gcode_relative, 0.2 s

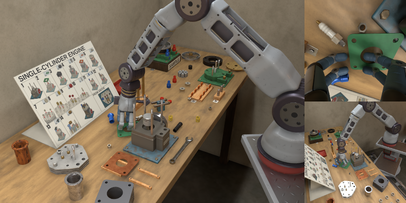R 816 -312 1, 17 1 -99, -9 100 0, 34, tips 18 -24 130, 18 25 130, -18 25 130, -18 -24 130. Base. Camera 752 756 761, -4 -85 -52, -100 5 0

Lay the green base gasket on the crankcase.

G91 G1 X0.0 Y0.0 Z0.0 A0.0 B0.0 C0.0 S27.4
M100 (middle) 0.0 -1.5 0.0
M100 (ring) 0.0 1.5 0.0
